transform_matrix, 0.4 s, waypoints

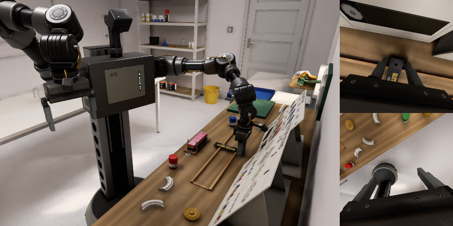R 472 -365 334, 0 0 -100, 0 -100 0, 110. L 619 327 21, 0 0 -100, 30 -95 0, 50. Base. Camera 1125 -531 622, -71 58 -40, 63 77 0
right matrix: 1.000 0.000 0.000 0.472 0.000 -1.000 0.000 -0.365 0.000 0.000 -1.000 0.334; gripper: 0.110
left matrix: 0.954 0.301 -0.001 0.619 0.301 -0.954 0.002 0.327 0.000 -0.003 -1.000 0.021; gripper: 0.050
base: 0.000 0.000 0.000

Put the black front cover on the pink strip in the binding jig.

left matrix: 0.954 0.300 -0.001 0.619 0.300 -0.954 0.002 0.327 0.000 -0.002 -1.000 0.021; gripper: 0.025
